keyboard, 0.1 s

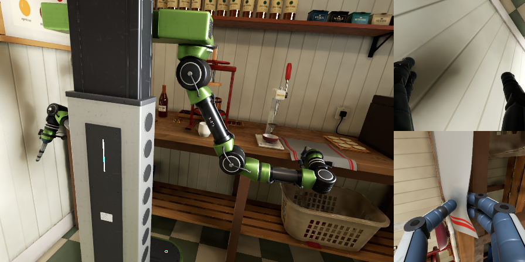R 558 359 905, 18 30 94, -5 95 -30, 8, tips 0 -13 146, 12 12 146, -12 12 146. L -803 485 1017, -58 79 21, 33 46 -82, 126, tips 0 75 145, 12 -74 147, -12 -74 147. Camera 1263, 3 29 96, 100 -10 0

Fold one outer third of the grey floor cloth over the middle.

R> x8
